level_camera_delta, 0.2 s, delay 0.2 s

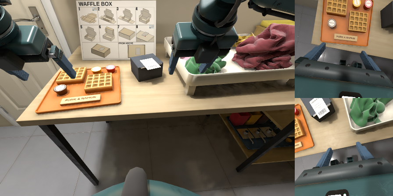R 107 175 314, -3 91 42, 100 0 7, 75. L -254 176 287, -3 91 42, 100 0 7, 110. Base. Head -4 42. Camera 340, 0 67 74, 100 0 0

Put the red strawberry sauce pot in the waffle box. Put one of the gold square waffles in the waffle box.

R500500500 L500500500 B500547500
